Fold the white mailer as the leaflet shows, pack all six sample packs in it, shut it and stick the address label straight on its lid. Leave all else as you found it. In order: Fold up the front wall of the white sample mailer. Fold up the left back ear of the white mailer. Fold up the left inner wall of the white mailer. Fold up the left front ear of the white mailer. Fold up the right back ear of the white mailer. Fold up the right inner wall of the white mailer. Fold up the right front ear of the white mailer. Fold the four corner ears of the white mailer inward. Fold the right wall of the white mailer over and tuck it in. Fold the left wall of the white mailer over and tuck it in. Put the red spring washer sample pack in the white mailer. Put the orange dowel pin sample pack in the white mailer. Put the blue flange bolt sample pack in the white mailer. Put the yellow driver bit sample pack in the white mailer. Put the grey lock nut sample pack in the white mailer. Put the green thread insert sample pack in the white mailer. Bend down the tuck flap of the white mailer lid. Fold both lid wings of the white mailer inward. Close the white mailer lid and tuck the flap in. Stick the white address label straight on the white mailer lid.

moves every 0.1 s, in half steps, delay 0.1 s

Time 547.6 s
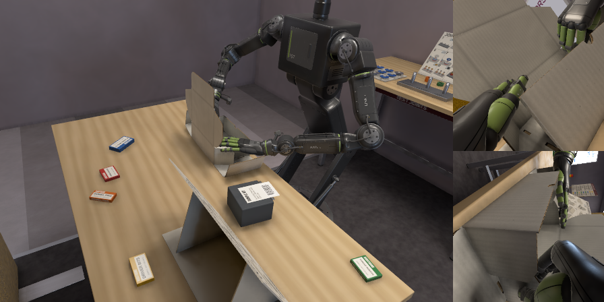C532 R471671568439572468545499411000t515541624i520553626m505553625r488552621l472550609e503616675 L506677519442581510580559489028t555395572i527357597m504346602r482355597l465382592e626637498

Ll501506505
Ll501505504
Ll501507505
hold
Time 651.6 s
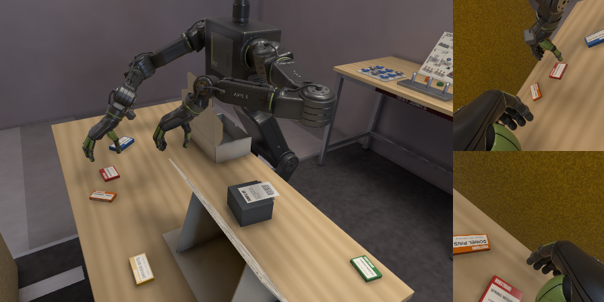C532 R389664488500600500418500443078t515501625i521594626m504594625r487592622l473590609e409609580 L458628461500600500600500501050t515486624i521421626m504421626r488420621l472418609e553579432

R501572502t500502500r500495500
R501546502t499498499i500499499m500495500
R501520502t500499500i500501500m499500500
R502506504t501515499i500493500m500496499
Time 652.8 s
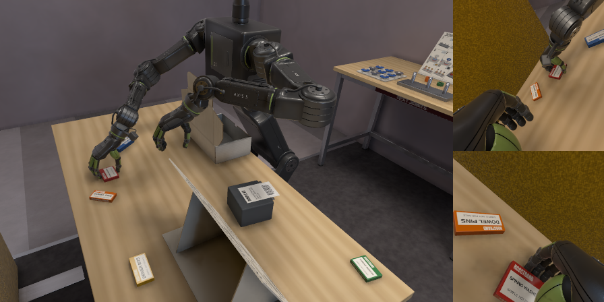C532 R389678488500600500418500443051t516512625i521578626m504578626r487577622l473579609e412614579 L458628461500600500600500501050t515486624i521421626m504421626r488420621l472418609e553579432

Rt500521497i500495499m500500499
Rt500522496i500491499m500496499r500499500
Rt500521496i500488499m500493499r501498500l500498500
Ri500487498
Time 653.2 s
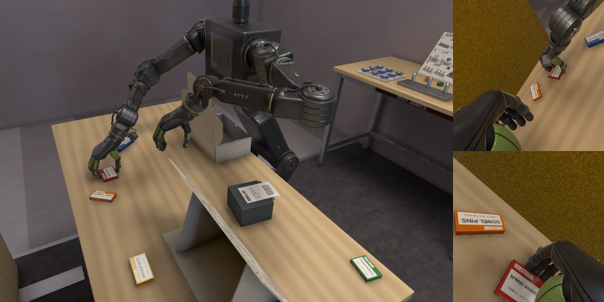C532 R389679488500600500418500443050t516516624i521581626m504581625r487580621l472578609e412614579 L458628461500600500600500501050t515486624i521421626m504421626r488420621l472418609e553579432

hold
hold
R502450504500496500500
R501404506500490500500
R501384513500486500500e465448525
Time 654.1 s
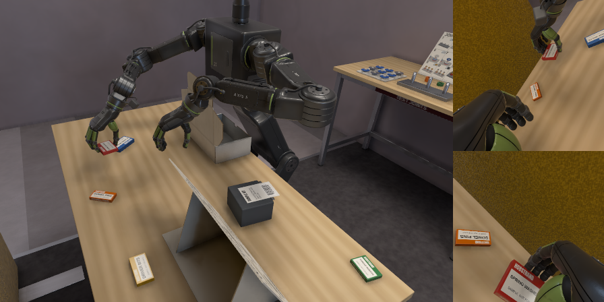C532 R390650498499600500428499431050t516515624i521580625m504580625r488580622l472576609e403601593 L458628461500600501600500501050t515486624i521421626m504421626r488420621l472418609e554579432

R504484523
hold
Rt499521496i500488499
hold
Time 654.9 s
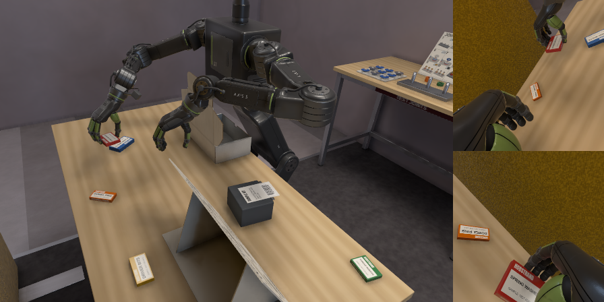C532 R391648500500600500428500430050t515515624i521580626m504580625r488580622l472576609e402600595 L458628461500600500600500501050t515486624i521421626m504421626r488420621l472418609e554579432

hold
Re505514498
Re516540497
R500498504e526558495
Re532562492
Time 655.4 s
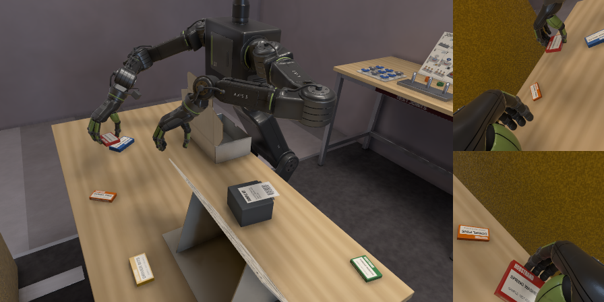C532 R391648500500600500428500430050t515515624i521580626m504580625r488580622l472576609e404604595 L457628461500600500600500501050t515486624i521421626m504421626r488420621l472418609e554579432

R499496503e534560487
R499498503501500502500e536558483
R499498503e542556481
Re545554477
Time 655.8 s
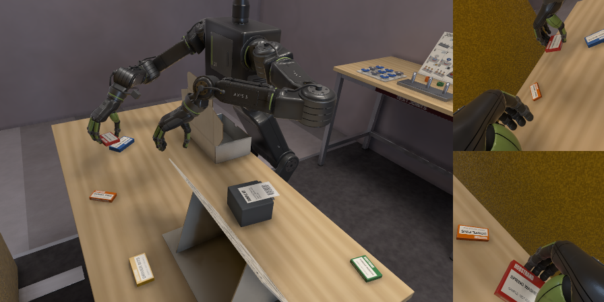C532 R391648500500600500429500430050t515515624i521580626m504580625r488580622l472576609e413620592 L458628461500600500600500501050t515486624i521421626m504421626r488420621l472418609e554579432

Re547550474
R500498504e547546474
Re533530481
hold
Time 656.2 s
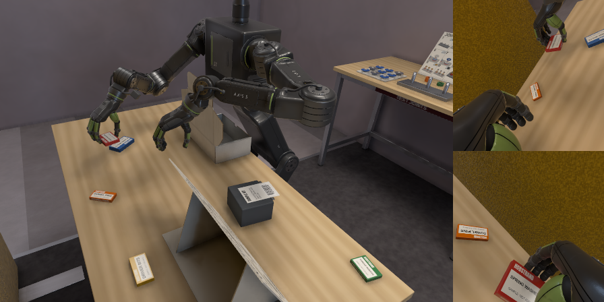C532 R391648500501600500429501430050t515515624i521580626m504580625r488580622l472576609e422629587 L458628461500600500600500501050t515486624i521421626m504421626r488420621l472418609e554579432

hold
hold
R506484546499496503500 L470512501500480500500t500511500i500488500m500489500r500489500l501492499
R510470590499490503500 L439524497500458500500t500512500m500488500r500488500l501491499
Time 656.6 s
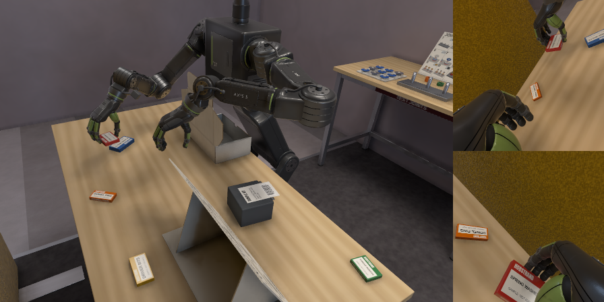C532 R391648501500600500429500429050t515516624i521580626m504580625r488580622l472576609e422630590 L457628461500600500600500502051t515486624i521421626m504420626r488420621l472418609e551580432

R512466609500486500500 L425528499500450500500e400532488
R512466609501486497500 L425528499497450499500e396530495
R513466606502486499500 L426528496497450499500l500498499
R515466605502486499500 L428528496500448500500
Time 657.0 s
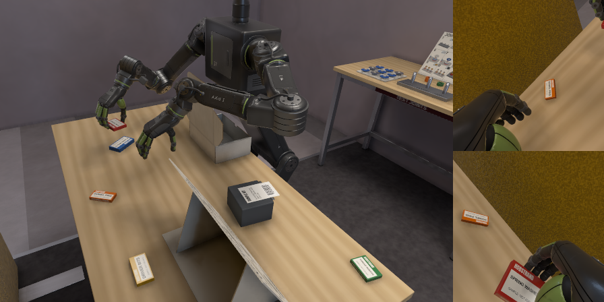C532 R393641523500600500436500423050t515515624i521580626m504580625r488580622l472576609e421630610 L441635460500600500593499538073t515497624i521409626m504409626r488408621l473409608e529587431

R517464604502486499500 L429528495498448501500
R515464605502486499500 L428528496498450501500l500500501
R515466605502486499500 L428528496498450501500
R514466603500486500500 L425528495500450500500l500499500e402522540
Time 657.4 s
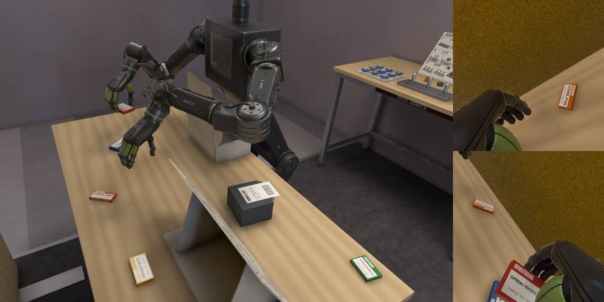C532 R395634543499600500443500418050t515515624i521580626m504580625r488580622l472576609e422627626 L427641459500600501575499566074t515498624i521409626m504409626r488408621l473407608e513593434

R511470587500488500500t501521496m501493498r499497500 L427528494500450500500l500499500
R510476566502490499500 L428528496498450501500
R508486536 L429528495498450501500
L430528492498452501500
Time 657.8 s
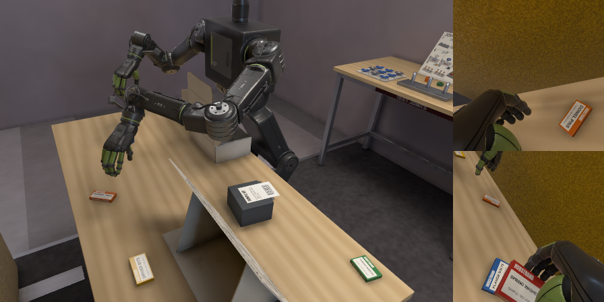C532 R397628562499600500450500413050t515515624i521580626m504580625r487580622l472576609e427619646 L409648458500600501542499591074t515498624i521409626m504409626r488408621l473408608e488599448

L438526493498456501500
L450520496500464500500
L474508496498480501500
L495500498
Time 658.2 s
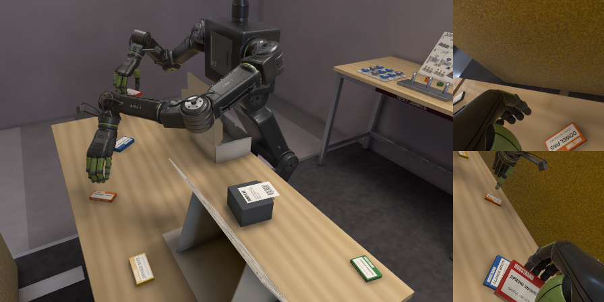C532 R397628563500600500450500413050t515515624i521580626m505580625r487580622l472576609e427619646 L396653457501600501513499599074t515498624i521409626m504409626r488408621l473408608e474600461

hold
hold
L502498499
hold
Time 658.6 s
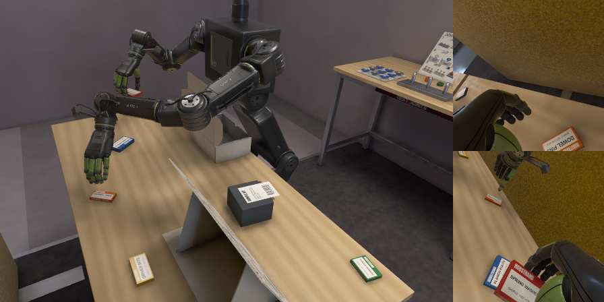C532 R398628563500600500450500413050t515515624i521580626m505580625r487580622l472576609e427619646 L396653457500600500512500599074t515498624i521409626m504409626r488408621l473408608e474600461

R502498499
R503500497
hold
hold
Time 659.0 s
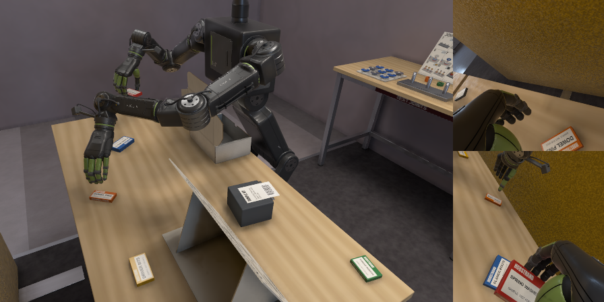C532 R398628562500600500450500413050t515515624i521580626m505580625r487580622l472576609e427619645 L396653457500600500513500599074t515498624i521409626m504409626r488408621l473408608e474600461

hold
hold
L497538499500502500500t500489500i500511500m500511500r500511500l500505501
L493578499500504500500t500490500i499504500m500503499r500506500l500504501e492526526
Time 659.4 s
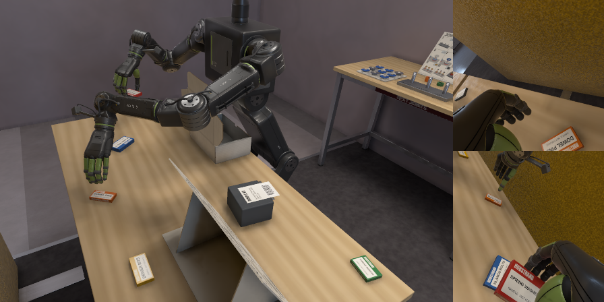C532 R398628562500600500450500413050t515515624i521580626m505580625r487580622l472576609e427619645 L395656457500600500513500599069t515496624i521412626m504411626r488411621l473410609e474601462

L491596500500504500500t500497500i500502500m500503500l500504500e490530535
L490588498501504502500t500496500i500504500m500505500r500504500l499500499
L497572499t500487499i500508500m500505500l499502499
L503548501t500496500i500502500l499497498
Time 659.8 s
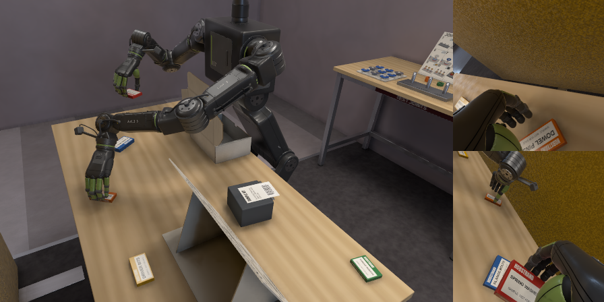C532 R397628562500600500450500413050t515515624i521580626m505580625r487580622l472576609e427619645 L393675457500600500516499599052t515486624i521419626m504418625r488418621l473417611e472607469

R504496500 L504522500t500491499i500505499m500504499l499501498
Lt500505500i500500499m500501500
Ll500501500
Li500499500
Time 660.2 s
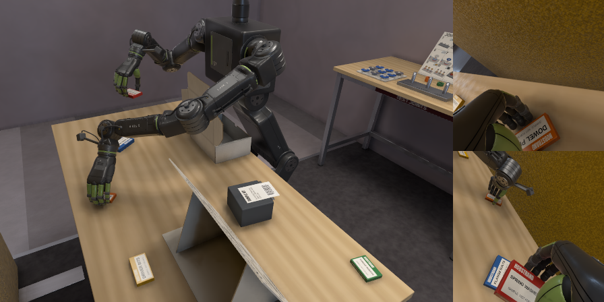C532 R398628563500600500450500413050t515515624i521580626m505580625r487580622l472576609e427619645 L393677456500600500516500599048t515483624i521421625m504421625r488419621l472418609e472609471

Lt500496501i500505501m500505501r500506500l500507500
Lt500489501i500511501m500511501r500512500l500512500
Ri499488498r501497500 Lt500488500i500512500m500512500r500512500l500512500
Lt500495500i500506500m500505500r500506500l500504500
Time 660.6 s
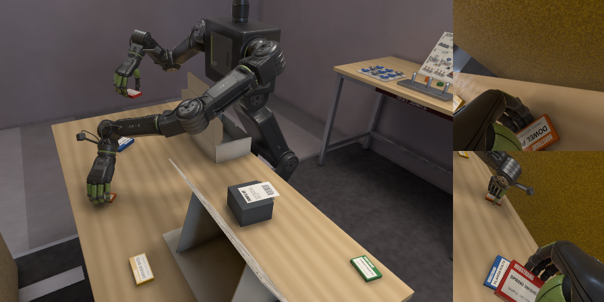C532 R398628563500600500450500413050t515515624i521580626m505580625r487580622l472576609e427619645 L393677456499600500516501599038t515480625i521426626m504427626r488428621l472427609e472608471

Lt500491498i500502499m500500499r500501500l500502500
Lt501483495i500506498m500501498r500501500
Lt501478494i500509498m500503498r500502499
Lt501480495m500505499
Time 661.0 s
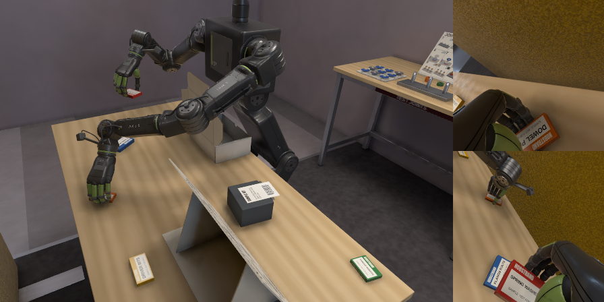C532 R398628563500600500450500413050t515515624i520580625m505580625r488580622l472576609e427619645 L393677457499600500516500599035t516478624i521428625m504428625r488429622l472430609e472609471

Li500511498m500506499r500503499l500501500
L504504500
hold
R502492499 L504498500
R504458498 L504462500
R504422500 L503422501
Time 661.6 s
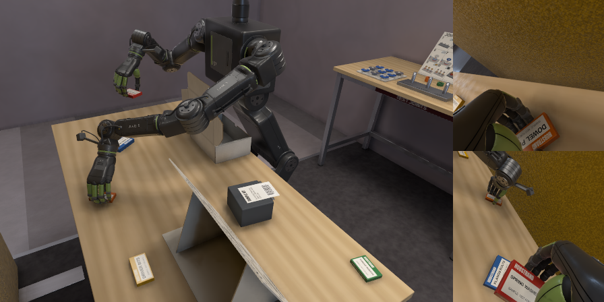C532 R398627562500600500451500413050t515515624i520580625m505580625r488580622l472576609e425618644 L393677457500600500516500599035t516478624i521428625m504428625r488429621l472431609e472608469

R504402500 L503398501
R505402502e446440478 L504398500e499456470
R504404500e449422490 L504418498
R504406500e457412502 L502442499
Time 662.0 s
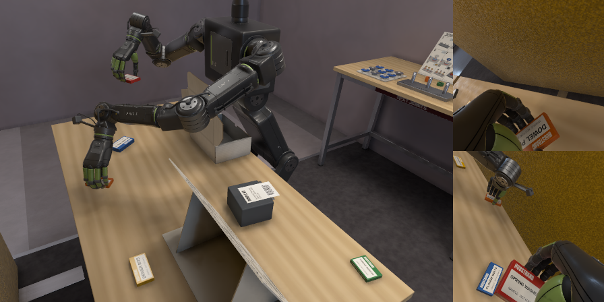C532 R398607562499600500451500413050t515515624i520580625m505580625r488580622l472576609e414605641 L393657456499600500516500599035t516478624i521428625m504428625r488429621l472431609e473600462

R504422500e470424503 L503470501t499480495i499511498
R503446501e483448501
R504470498e491474500
hold
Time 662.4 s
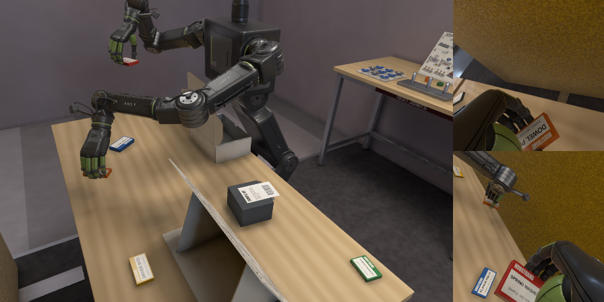C532 R398592563499600500451500413050t515515624i520580625m505580625r488580622l472576609e409593641 L393652457500600500516500599035t515478624i521428625m504428625r487429621l472431609e473598462

hold
R503498501
hold
hold
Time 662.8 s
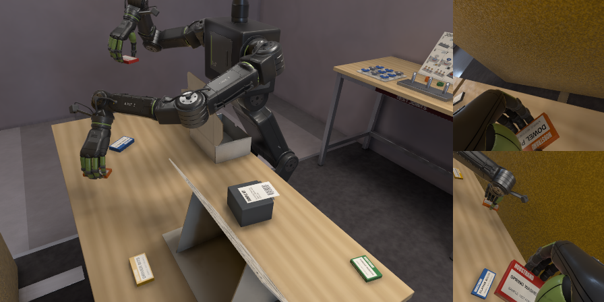C532 R398592563500600500451500413050t515515624i520580625m505580625r488580622l472576609e409592641 L393652457500600500516500599035t515478624i521428625m504428625r487429621l472431609e473598462

hold
R505496498 L504496498
hold
hold
hold
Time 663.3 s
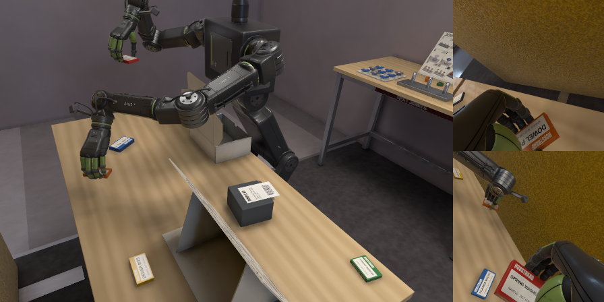C532 R398592562500600500451500413050t515515624i520580625m505580625r488580622l472576609e409592641 L393652456500600500516500599035t515478624i521428625m504428625r487429621l472431609e473598462

B497499503
B489497511
B478494524
B466490537
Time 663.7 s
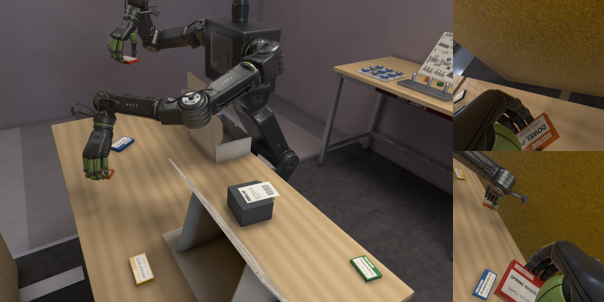C532 R400592561500600500454500411050t515515624i520580625m505580625r488580622l472576609e410592641 L399652455500600500512500599035t515478624i521428625m504428625r487429621l472431609e480598463

B456486547
B448484555
B442482561
B439480565
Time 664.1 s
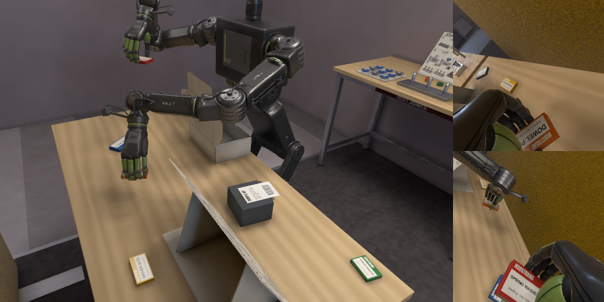C532 R418591561499600500468500405050t515515624i520580625m505580625r488580622l472576609e413592641 L434651456500600500496500600035t515478624i521428625m504428625r487429621l472431609e511598476

B439479567
R498500501 B440480565
B443481561
B450484554
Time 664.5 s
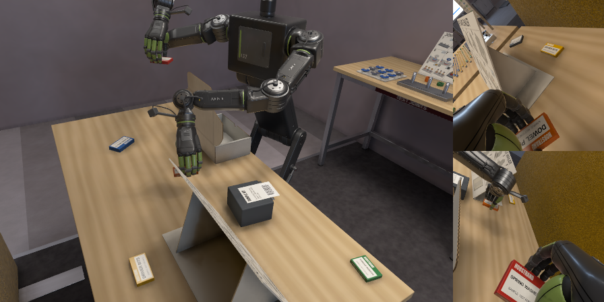C532 R434592563500600500485500401050t515515624i520580625m505580625r488580622l472576609e416592641 L468652463500600500479500598035t515478624i521428625m504428625r487429621l472431609e537598493

B459487545
Rm499494499r500497499 B468490534
B479494523
B491498510
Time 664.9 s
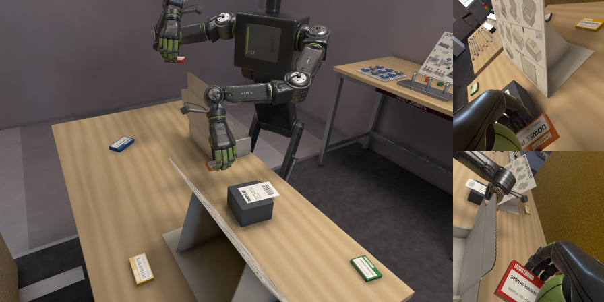C532 R446592568500600500498500400050t515515624i520580625m504580625r487580621l472576609e419593641 L493651472500600500467500594035t515478624i521428625m504428625r487429621l472431609e560598514

hold
hold
hold
hold
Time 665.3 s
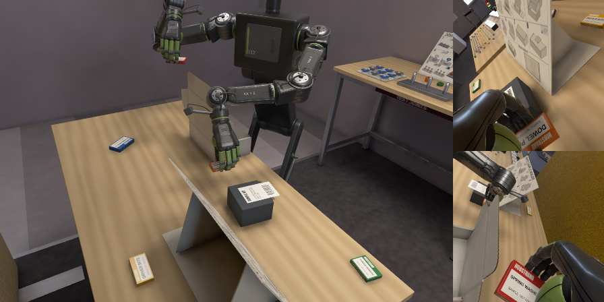C532 R446592566500600500499500400050t515515624i520580625m503580625r487580621l472576609e419593641 L493652471500600500466500594035t515478624i521428625m504428625r487429621l472431609e561598515

hold
Lt499481495r501504499
hold
hold
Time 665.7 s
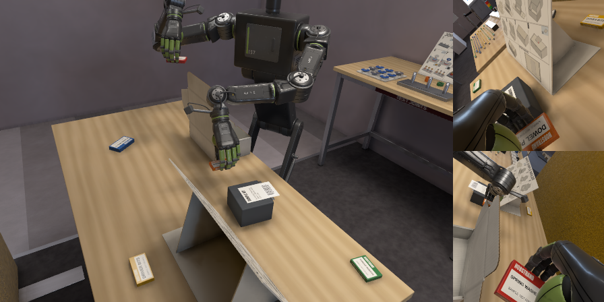C532 R447592567500600500499500400050t515515624i520580625m503580625r487580621l472576609e419592641 L494652472500600500466500594035t515478624i521428625m504428625r488429621l472431609e561598515

hold
R544488485500514500500e495474465
R584480468499526498500e494450424
R603474460500532500500e499428397
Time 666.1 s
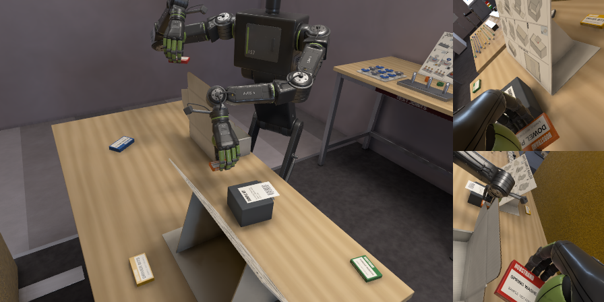C532 R455590563500600500489500401050t515515624i520580625m503580625r487580621l472576609e418587633 L493652472500600500466500594035t515478624i521428625m504428625r488429621l472431609e561598515

R602476458500532500500e510420392
R600476459499532498500t499521496i501488499m501494499e524410394
R597482462499534498500e537404397
R592498467499538498500e549406405
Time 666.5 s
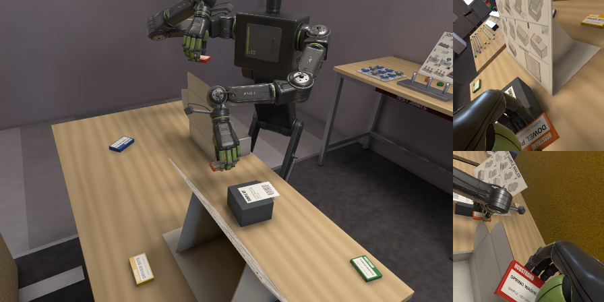C532 R476586554499600501465500406050t515515624i521580625m504580625r487580621l472576609e423568610 L494652472500600500466500594035t515478624i521428625m504428625r488429621l472431609e561598515

R586522472499540498500e557416417
R560558486499538498500e544440447
R530586499499532498500e526464475
R505598511499528498500e513480490
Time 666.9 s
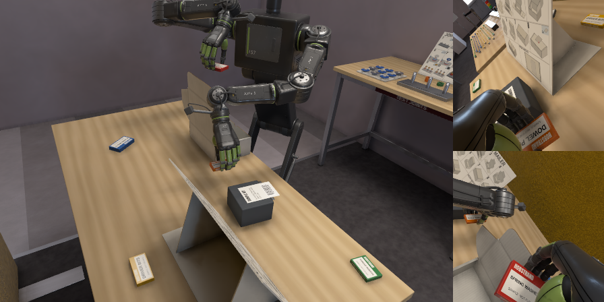C532 R489597550499600500441500419050t514515624i521580625m504580625r487580621l472576609e432553597 L494652472500600500466500594035t515478624i521428625m504428625r488429621l472431609e561598515

R492604517501524497500e508488494
R489602518499522498500e505514487
R490602518499522498500e504546476
R492600517499524498500e503566472
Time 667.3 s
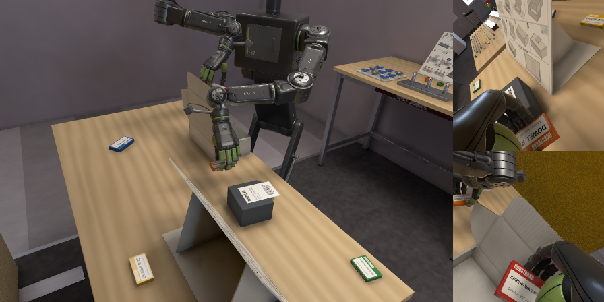C532 R486620553500600500427500431050t514515624i521580625m504580625r487580621l472576609e434556594 L494652472500600500466500594035t515478624i521428625m504428625r488429621l472431609e561598515

R492600517500524500500e504570474
R490602518502522499500t501521496i499488499e507574481
R490598518502522499500e507572486
R493580514500518500500e508558490 Le498498501
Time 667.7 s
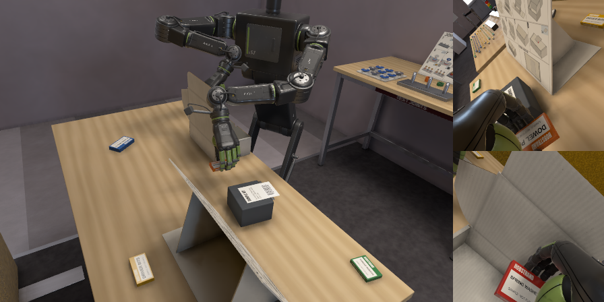C532 R484643556500600500417501445050t515515624i521580626m504580625r487580621l472576609e435572589 L494652472500600500466500594035t515478624i521428625m504428625r488429621l472431609e561598515

R494558511498514501500e506544495
R498532505e504526498
R501508502500502500500e502506499
hold
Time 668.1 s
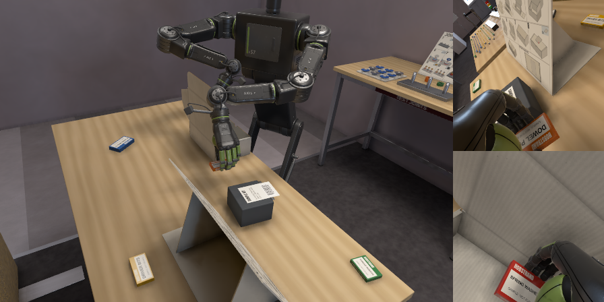C532 R483651557500600500413500450050t515515624i521580626m504580625r487580621l472576609e436578588 L494652472500600500466500594035t515478624i521428625m504428625r488429621l472431609e561598515

hold
hold
R501498502
R499498503
hold
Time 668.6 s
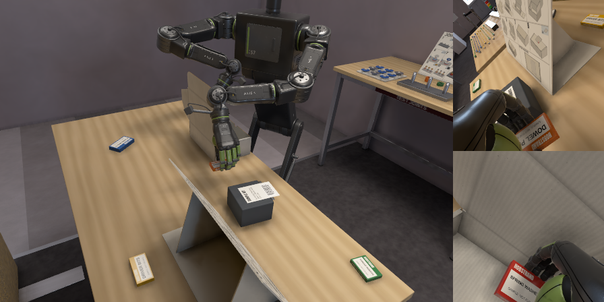C532 R483651557500600500413500450050t515515624i521580626m504580625r487580621l472576609e436578588 L494652472500600500466500594035t515478624i521428625m504428625r488429621l472431609e561598515

hold
R501498502
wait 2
R494538505
R489578509
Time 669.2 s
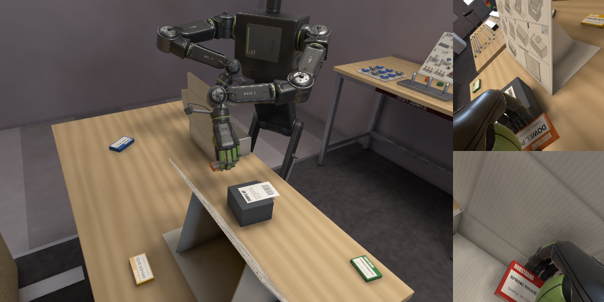C532 R483654558500600500413500450050t515515624i521580626m504580625r487580621l472576609e436580589 L494652472500600500466500594035t515478624i521428625m504428625r488429621l472431609e561598515

R491596509e506556504
R495592504e514552498
R501570502e513542499
R503548503500502500500e511532499
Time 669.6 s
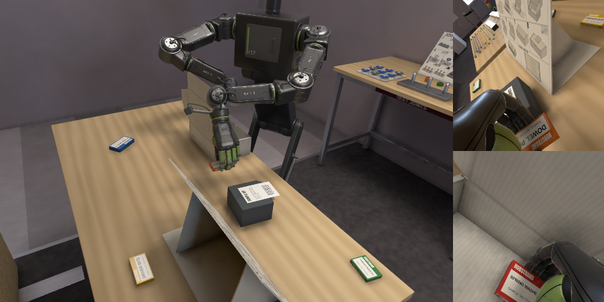C532 R481673559500600500414500450050t515515624i521580626m504580625r487580621l472576609e438591589 L493652472500600500466500594035t515478624i521428625m504428625r488429621l472431609e561598514

R503522503e506516499
Re504504498
hold
hold
R500498500t502521496i500488498r500497500
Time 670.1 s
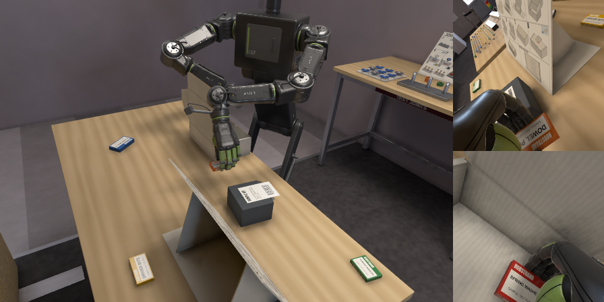C532 R481677559500600500413500450050t515515624i521580626m504580625r487580621l472576609e439593589 L494652472500600500466500594035t515478624i521428625m504428625r488429621l472431609e561598514

hold
R501502502
R501506502e498516510
R501510502e496524515
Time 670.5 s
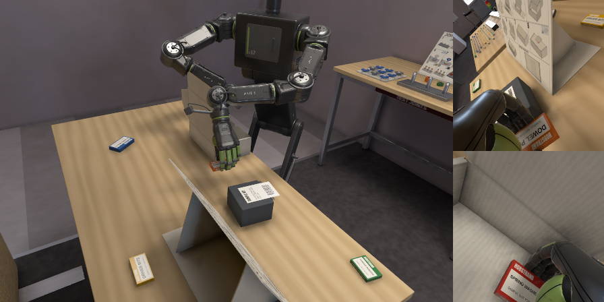C532 R481677559500600500413500450050t516515624i521580625m504580625r487580621l472576609e438594590 L494652472500600500466500594035t515478624i521428625m504428625r488429621l472431609e561598515

R501498502e501496497
Re502484490
hold
hold
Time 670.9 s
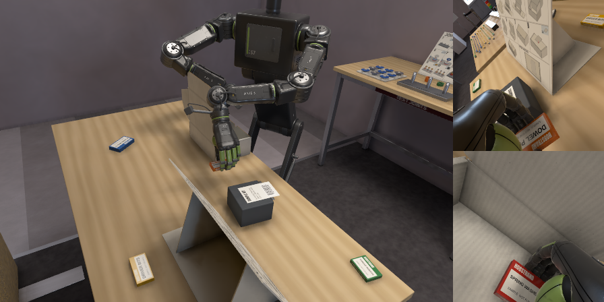C532 R481677559500600500413500450050t516515624i521580625m504580625r487580621l472576609e439594589 L494652472500600500466500594035t515478624i521428625m504428625r488429621l472431609e561598515

hold
Lt500481496i500511498r499504498
Rt500515498i500492500m500496500r500498500
R501498502t500504500i500498500m500499500r500499500
Rt500499500i500501500m500501500r500501500l500501500
